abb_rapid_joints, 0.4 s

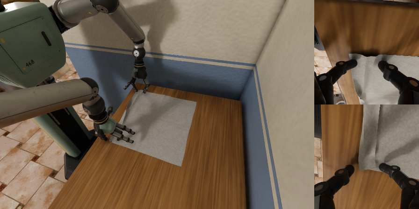R joints 96 26 -116 112 -66 -4 157, 445 -110 23, 1 0 -100, 96 29 1, 44, tips 0 -32 145, 23 102 129, 0 30 146, -23 103 129. L joints 111 -13 142 117 58 0 -4, 431 260 17, 3 -30 -95, 100 0 3, 37, tips 0 30 145, 23 -102 129, 0 -24 145, -23 -97 134. Torso joints 715. Camera 809 -389 641, -27 64 -72, 94 33 -6
T_ROB_R: MoveAbsJ [95.9,26.1,-116.1,112.2,-66.1,-4.4,157.1], vmax, fine, tool0;
T_ROB_R: g_MoveTo 44.3;
T_ROB_R: Set_thumb [0.0,-31.7,145.0];
T_ROB_R: Set_index [23.0,102.3,128.8];
T_ROB_R: Set_middle [0.0,30.4,146.4];
T_ROB_R: Set_ring [-23.0,102.7,129.1];
T_ROB_L: MoveAbsJ [111.0,-13.4,142.0,116.7,57.5,-0.5,-4.1], vmax, fine, tool0;
T_ROB_L: g_MoveTo 36.9;
T_ROB_L: Set_thumb [0.0,30.2,144.9];
T_ROB_L: Set_index [23.0,-102.3,129.4];
T_ROB_L: Set_middle [0.0,-24.4,145.0];
T_ROB_L: Set_ring [-23.0,-97.3,133.9];
Set_torso [715.4];

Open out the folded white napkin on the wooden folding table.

T_ROB_R: MoveAbsJ [95.8,25.8,-116.0,111.9,-66.2,-4.3,157.1], vmax, fine, tool0;
T_ROB_R: g_MoveTo 44.5;
T_ROB_R: Set_thumb [0.0,-32.2,144.9];
T_ROB_R: Set_index [23.0,102.4,128.7];
T_ROB_R: Set_middle [0.0,31.0,146.2];
T_ROB_R: Set_ring [-23.0,102.8,129.2];
T_ROB_L: MoveAbsJ [110.7,-13.4,142.2,116.4,57.4,-0.4,-3.8], vmax, fine, tool0;
T_ROB_L: g_MoveTo 56.5;
T_ROB_L: Set_thumb [0.0,36.0,146.5];
T_ROB_L: Set_index [23.0,-102.8,129.0];
T_ROB_L: Set_middle [0.0,-37.7,147.9];
T_ROB_L: Set_ring [-23.0,-102.2,129.2];
